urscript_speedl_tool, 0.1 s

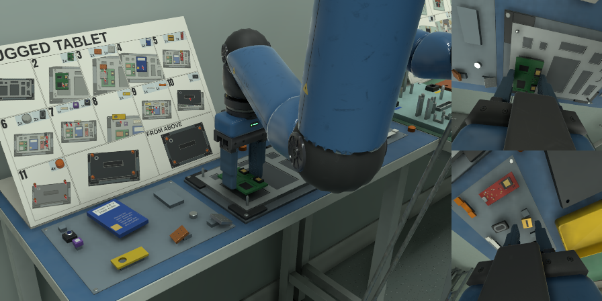R 246 452 1057, 0 100 0, -37 0 93, 34. L 32 444 780, -1 100 0, 78 1 63, 51. Base. Camera 487, 0 45 89, 100 0 0

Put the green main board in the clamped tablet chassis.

speedl(in_tool([0.000, 0.000, 0.000, 0.00, 0.00, 0.00]), a=5) # right
rq_move(162) # right
speedl(in_tool([-0.001, 0.007, 0.022, 0.00, 0.00, 0.00]), a=5) # left
rq_move(144) # left
set_base([0.000, 0.000, 0.00])
